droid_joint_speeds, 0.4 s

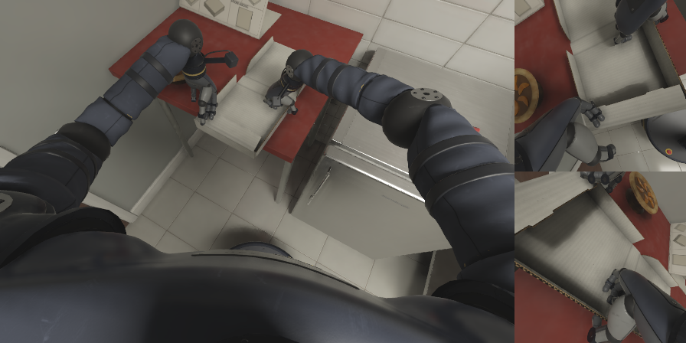R joints 70 -1 -100 40 83 -49 -24, 619 17 866, 1 -36 -93, 41 85 -32, 27, tips 16 17 107, 17 74 104, 6 44 74, -10 40 66, -21 39 60. L joints 41 32 -39 85 49 -104 27, 492 238 943, -63 4 -78, -78 3 63, 42, tips 19 -15 125, 23 -75 124, 7 -70 125, -17 -135 107, -21 -39 59. Torso joints 809. Base. Head 11 66. Camera 98 9 1498, 41 8 -91, 18 -98 0

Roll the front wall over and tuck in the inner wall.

[0.00, 0.01, 0.00, 0.02, -0.01, 0.00, 0.01, 0.60, 0.000, 0.000, 0.000, 0.000, 0.000, 0.000, 0.000, 0.000, 0.000, 0.000, 0.000, 0.000, 0.000, 0.000, 0.000, -0.04, 0.01, 0.00, 0.12, -0.08, 0.08, 0.07, 0.47, 0.000, 0.000, 0.000, 0.000, 0.000, 0.000, -0.018, -0.017, 0.000, 0.006, -0.009, -0.008, 0.000, 0.000, 0.000, 0.001, 0.000, 0.000, 0.000, 0.00, 0.00]
